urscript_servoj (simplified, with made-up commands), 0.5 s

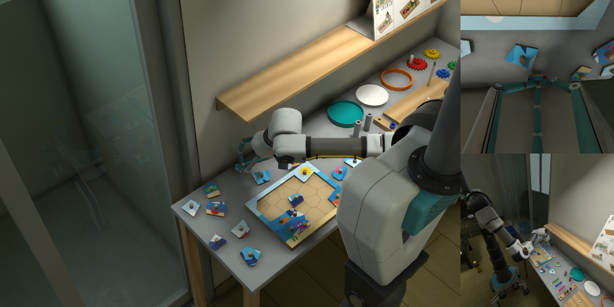R joints 20 32 -49 95 18 -60 -11, 611 -178 44, 49 10 -87, 41 85 34, 9, tips 0 -9 199, 11 6 199, -9 6 200. Torso joints 519. Base. Camera -224 515 1262, 54 -41 -73, -64 -77 -4
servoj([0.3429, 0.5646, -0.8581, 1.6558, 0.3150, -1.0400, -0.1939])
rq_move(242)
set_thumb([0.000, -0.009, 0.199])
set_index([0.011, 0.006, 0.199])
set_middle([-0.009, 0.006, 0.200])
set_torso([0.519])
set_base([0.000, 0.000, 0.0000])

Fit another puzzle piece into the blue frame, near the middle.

servoj([0.1681, 0.3895, -0.7744, 1.8193, -0.0901, -1.4599, 0.3632])
rq_move(255)
set_thumb([0.000, -0.006, 0.199])
set_index([0.004, 0.003, 0.197])
set_middle([-0.003, 0.002, 0.198])
set_base([0.000, 0.000, -0.0001])
